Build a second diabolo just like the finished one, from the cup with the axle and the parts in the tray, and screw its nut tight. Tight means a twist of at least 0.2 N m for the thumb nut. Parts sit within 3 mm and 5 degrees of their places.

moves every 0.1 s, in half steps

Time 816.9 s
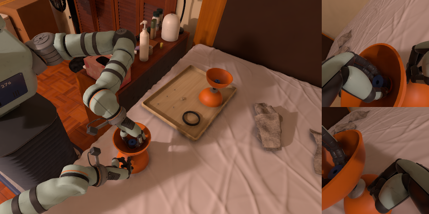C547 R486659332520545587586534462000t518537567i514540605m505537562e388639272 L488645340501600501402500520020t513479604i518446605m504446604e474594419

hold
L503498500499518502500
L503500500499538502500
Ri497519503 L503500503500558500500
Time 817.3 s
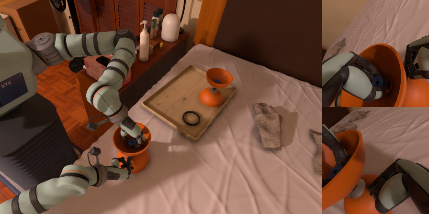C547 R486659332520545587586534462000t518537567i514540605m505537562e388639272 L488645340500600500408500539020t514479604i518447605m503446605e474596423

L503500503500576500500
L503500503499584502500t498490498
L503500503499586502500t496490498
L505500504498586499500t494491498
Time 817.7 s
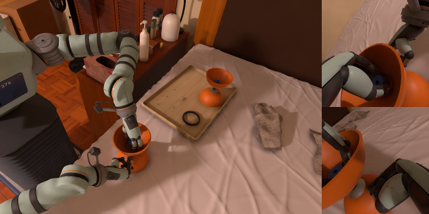C547 R486659332520545587586534462000t518537567i514541605m505537562e388639272 L488645340500600501449499586019t518478604i518446605m503446605e474602433

L505500504498586499500t493492497
L505500504499584502500t492492497m500501499
L505500504499584502500i500506498
Ri497516502 L502500501499586502500t493493498
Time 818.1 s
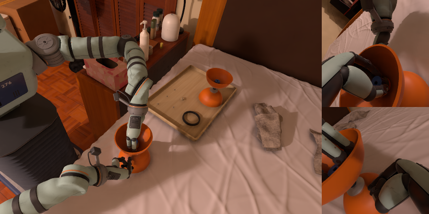C547 R486660332520545587586534462000t518537567i514543606m505537562e388639272 L489645341500600501511499599017t516476604i518448604m503445604e474607434

L503500500499586502500
Ri497514502 L501498498499586502500i500501500
L500498497500582500500
Ri497512501 L500498494500568500500t499493498
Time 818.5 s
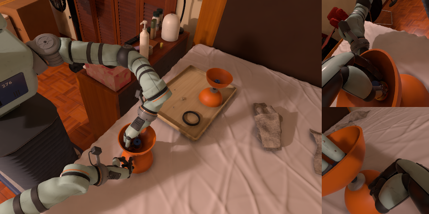C547 R486659332520546587586534462000t518537567i514545606m505537562e388639272 L489645342500600500567500575015t514476604i518450604m503447604e475612423

L500498494500550500500t500491498i500502500m500502500
Ri497511501 L498498496500526500500t499491498
Ri497510501
Ri497509501 L495500496500502500500t495501501i500494502m500497502
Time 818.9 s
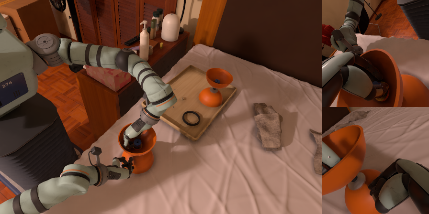C547 R486659332520546587586534462000t518537567i514545606m505537562e388639272 L490645342500600500578500563011t517474604i518452604m503449604e475612416

Lt494502501
Ri497508501 Lt493504501i500491501m500494501
Ri498507501 L498498496t494507500i500488501m500491500
Lt495509500i500484501m500488500
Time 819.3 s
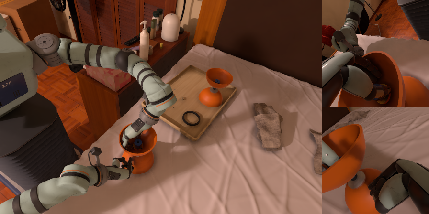C547 R486660332520546587586534462000t518537567i514545606m505536562e388640272 L489644341499600499578501563024t517480605i517444605m504444605e475612416

Ri498506501 Lt495508499i500486501m500487500
Ri498505501 L498504499
Ri498504501 Li501494500
Ri498504500 Li501497500
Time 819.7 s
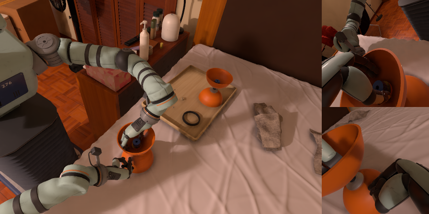C547 R486660332520546587586534462000t518537567i514542605m505536562e388640272 L490644341499600499578502563041t513487604i518434605m504434605e475612416

Ri498504501 Lt500501500m500499500
Li500500501
hold
Ri498505501
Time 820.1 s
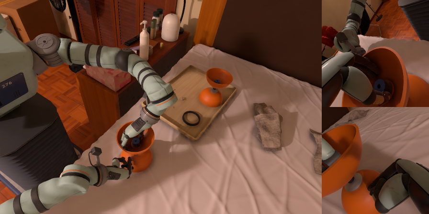C547 R486660332520546587586535462000t518537567i514541605m505536562e388640272 L490644341499600499578502562041t513488604i518434606m504435605e475612416

Li500499500
Ri498506501
Ri498508502
Ri497510502
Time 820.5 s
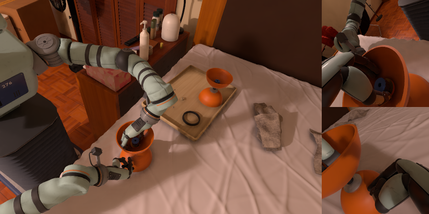C547 R486661332520546587586535462000t518537567i515540604m505537563e388640272 L490644341499600499578502562041t513488604i518434605m504435605e475612416

Ri498506501
Ri497509502
Ri499503501
Ri498504502
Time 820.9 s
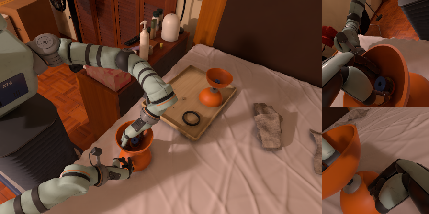C547 R486661333520546587586535462000t518537567i515540603m505538563e388640272 L490644341499600499578502562041t513488604i518434605m504435605e475612416

Ri499501501
hold
Ri499503501
Ri499502500
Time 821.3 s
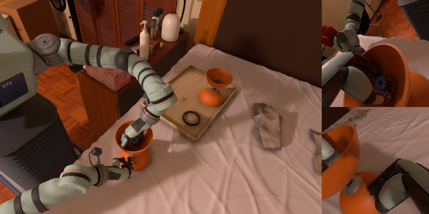C547 R486661332520546587586535462000t518537567i515539604m505536562e388640272 L490644341499600499578501562041t513488604i518433605m504435605e475612416

Ri499501500
hold
Ri500498499
Ri499500500
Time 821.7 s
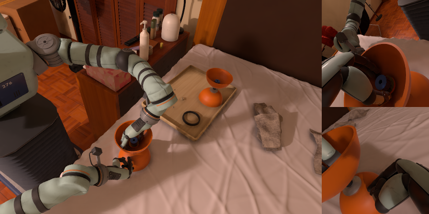C547 R486661333520546587586535462000t518537567i515538603m505537562e388640272 L490644341499600499578501562042t513488604i518433605m504434605e475612416

Ri500496499
Ri499502502
hold
Ri499500500
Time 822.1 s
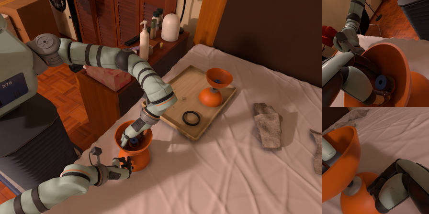C547 R486661333520546587586535462000t518537567i515538604m505536561e388640272 L489644341499600499578501562042t513488604i518433605m504435605e475612416

hold
Ri500501500
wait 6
Ri499501500
hold
Ri499500500
Ri500501500
hold
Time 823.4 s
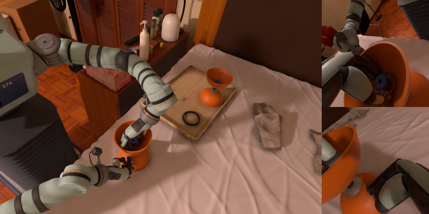C547 R486661333520546587586535462000t518537567i515536602m505537562e388640272 L490644341499600499578501562042t513488604i518433605m504434605e475612416

Ri500499500
Ri499503502
Ri499506503
Ri499504502
Ri499504502
Ri499505502
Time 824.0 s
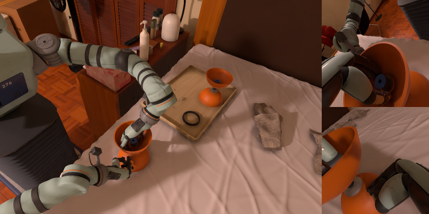C547 R486661333520546587586535462000t518537567i515537603m505536562e388640272 L489644341499600499578501562042t513488604i518433605m504434605e475612416

hold
hold
Ri499505502
hold
Ri499506502
Ri499507502
Ri499508502
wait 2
Ri498507502
Ri498508502
hold
Ri498509502
hold
Ri498509502
hold
Ri498509502
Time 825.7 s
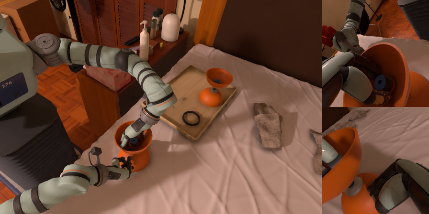C547 R486660333520546587586534462000t518536568i515539604m505537562e388640272 L489644341499600499578501562042t513488604i518433605m504435605e475612416

hold
Ri498510502
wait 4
Ri498510502
hold
Ri498511503
hold
hold
hold
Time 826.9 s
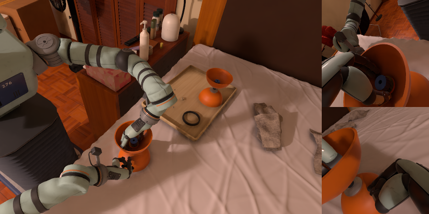C547 R486660332520546587586534462000t518537567i514540605m505537563e388640272 L489644341499600499578501562042t513488604i518433605m504435605e475612416

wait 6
Ri498510502
hold
hold
hold
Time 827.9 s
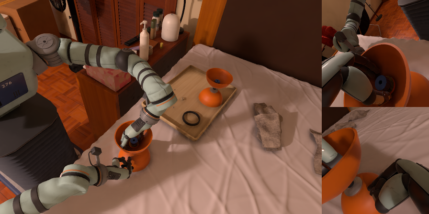C547 R486660332520546587586534462000t518537567i514541605m505537562e388640272 L489644341499600499578501562042t513488604i518433605m504435605e475612416

hold
hold
hold
Ri498509502
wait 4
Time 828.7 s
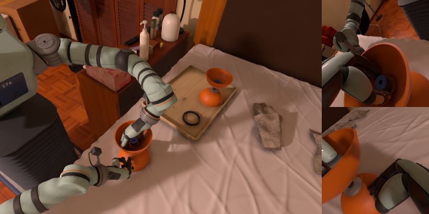C547 R486660332520546587586534462000t518537567i514541605m505537562e388640272 L489644341499600499578501562042t513488604i518433605m504435605e475612416

hold
hold
Ri498508502
hold
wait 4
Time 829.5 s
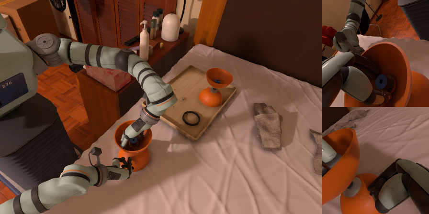C547 R486660332520546587586534462000t518537567i514541605m505537563e388640272 L489644341499600499578501562042t513488604i518433605m504435605e475612416

hold
hold
Ri498508502
hold
Ri498507502
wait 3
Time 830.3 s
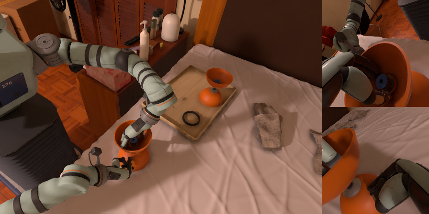C547 R486660332520546587586534462000t518537567i514541605m505537562e388640272 L489644341499600499578501562042t513488604i518433605m504435605e475612416

hold
hold
hold
hold
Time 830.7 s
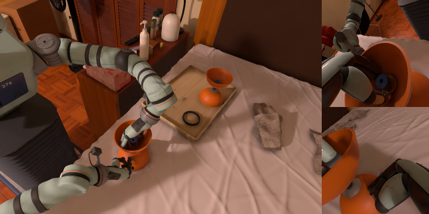C547 R486660332520546587586534462000t518537567i514541605m505537562e388640272 L489644341499600499578501562042t513488604i518433605m504435605e475612416

hold
hold
Ri499506502
hold
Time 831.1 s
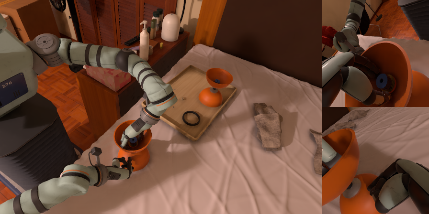C547 R486660332520546587586534462000t518537567i514541605m505537562e388640272 L489644341499600499578501562042t513488604i518433605m504435605e475612416

hold
hold
hold
hold
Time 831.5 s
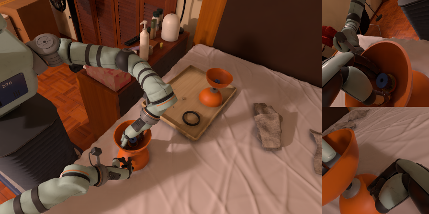C547 R486661332520546587586535462000t518537567i515540605m505537562e388640272 L490644341499600499578501562041t513488604i518433605m504435604e475612416

hold
hold
hold
hold
hold
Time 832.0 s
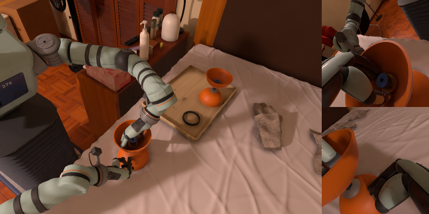C547 R486661332520546587586535462000t518537567i515540605m505537562e388640272 L489644341499600499578501562041t513488604i518433605m504435604e475612416

Ri498506501
hold
Ri498507501
Ri498506501
Ri498510503
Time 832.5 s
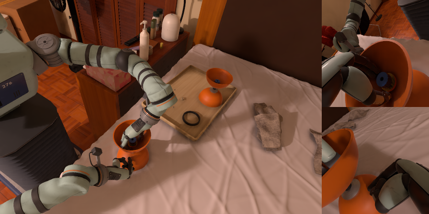C547 R486661332520546587586535462000t518537567i515540603m505538564e388640272 L490644341499600499578501562041t513488604i518433605m504435604e475612416

Ri498509503
Ri499503501
Ri499501501
Ri499500500
Ri499500500
Ri500501500
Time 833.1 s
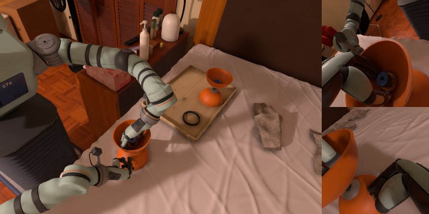C547 R486661332520546587586535462000t518537567i515539604m505537562e388640272 L490644341499600499578501562041t513488604i518433605m504435604e475612416

Ri500499500
Ri500501500
Ri499500500
Ri500499499
hold
Ri500499500
Ri500499500
Ri500501501
Ri499500500
Ri499500500
Ri500500499
hold
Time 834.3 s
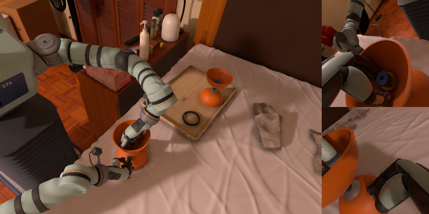C547 R486661333520546587586535462000t518537567i515536603m505536562e388640272 L490644341499600499578501562042t513488604i518433605m504435604e475612416

Ri499500500
Ri499503502
R497496500i499504502 L497500500t500499500i500501500
R497490500i499504502 L497492503t500495500i500504500m499500501
R497486500 L496482507t500490499i500506499m500502500
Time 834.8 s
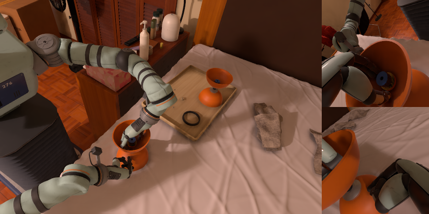C547 R486660333520546587586535462000t518537567i515539604m505537562e388640272 L490644341499600500578501562039t513486604i518435605m503434605e475612416

R496484505 L492476512t500488499i500507499m500504500
R495484509 L491478513501496498500t500502500i500499500m500501500
R494488510 L495488509500480500500m500499501e500492518
R495494509 L497496503500462500500
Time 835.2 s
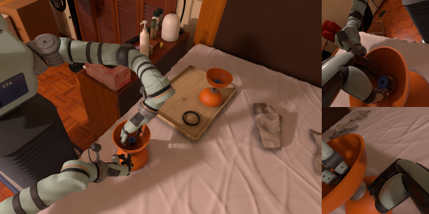C547 R485658334520546587586535462000t518537567i514540605m505537562e388638272 L489641344500600500571500571035t513484604i518436605m504436605e475609421

L497498500500440500500m500499500
L498496499500424500500
L497496500500418500500
L497496500498416499500
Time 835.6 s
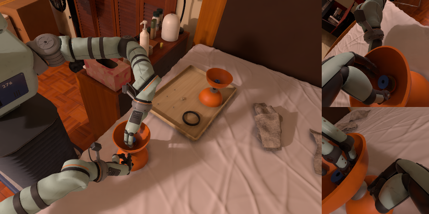C547 R486658335520546587586535462000t518537567i514540605m505537562e389638272 L488641344500600501521499598038t513486604i518435605m504435605e474607433

L497496500498416499500
L496496499497416500500
L496498499497416500500
L497498500500416500500
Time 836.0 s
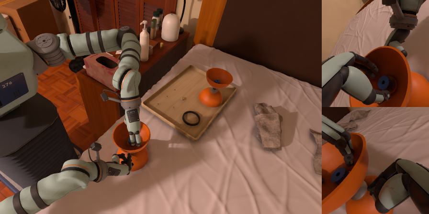C547 R485658335520546587586535462000t518537567i514540605m505537562e389638272 L488641344500600500457500590038t513486604i518435605m504435605e472600438

L498496499500416500500
L498496499500416500500
L498496499500416500500
L498496499501420498500e502468436
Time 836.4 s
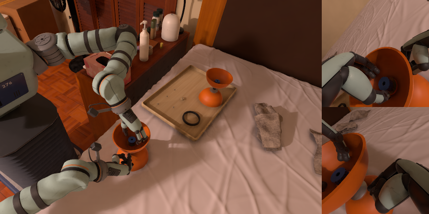C547 R486658335520546587586535462000t518537567i514540605m505537562e389638272 L488641343499600499412500547038t513486604i518435605m504435605e473595431

L498496499501436498500
L497496500501454498500
L497498500503476500500
hold
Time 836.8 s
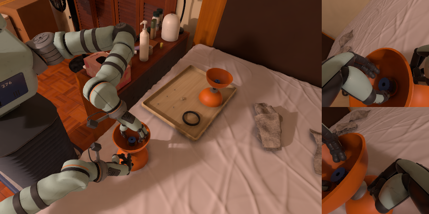C547 R485658334520546587586535462000t518537567i514540605m505537562e389638272 L488641343500600500402500520038t513486604i518435605m504435605e473589422

L497496500
hold
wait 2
L496496499
hold
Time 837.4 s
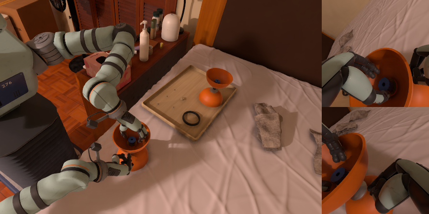C547 R485658334520546587586535462000t518537567i514540605m505537562e389638272 L487641343500600501402500520038t513486604i518435605m504435605e472589422

hold
L496496502t500499500i500501500
R497500503 L494500500
R497502503 L494502500
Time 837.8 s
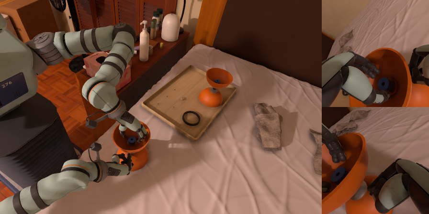C547 R485658335520546587586535462000t518537567i514540605m505537562e389638272 L487641343500600501402500520037t513486604i518436605m504435605e472589422

R497502503 L494506500m500501500
R497504503 L496508502m499500500
R497504500 L497508500t500496500i500503500m500501500
R497506500i500499500 L497508500t500499500i500501500m500501500
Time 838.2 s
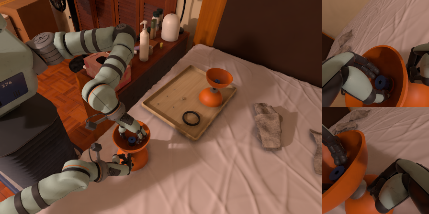C547 R486659335520546587586535462000t518537567i515539604m505537562e388639272 L486643343500600501402500520036t513485604i518437605m503436605e473590422

R497508500 L497504500t500496500i500503500m500502500
R497508503i500502501 Lt500501500i500499500m500501500
R497508503 L499498502
R496508505 Li500499500
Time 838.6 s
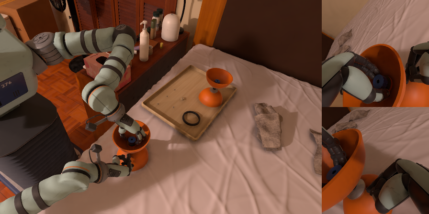C547 R486660334520546587586534462000t518537567i515536603m505537562e388639273 L486644343500600501402500520033t513483604i518438605m503437605e473591422

R496508505
Ri499505502
Ri499506502
Ri498507502
hold
Ri498510503
Ri497511503
L500498500
Ri497512503
L502496501
Ri497513504
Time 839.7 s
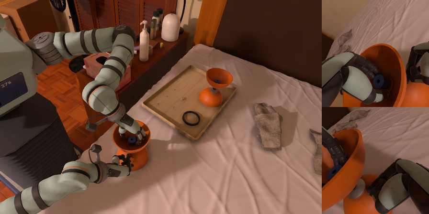C547 R486660335520545587586534462000t518537568i515536603m505537562e388640273 L487644343500600501402500520034t513484604i518437605m503437605e473591422

hold
L500498500
R498512506 L503500500
Ri497514504 L504500501
hold
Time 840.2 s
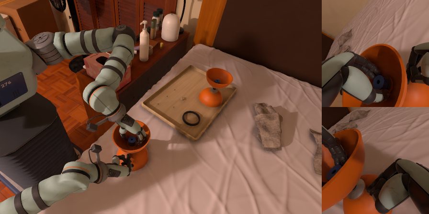C547 R486660334520545587586534462000t518537567i515536603m505537562e388640273 L487644343500600501402500520034t513484604i518437605m503437605e473591422

Ri496515504
Ri496517504
hold
Ri496518504 Lt500495500i500506500m500505500
Lt500489500i500511500m500511500
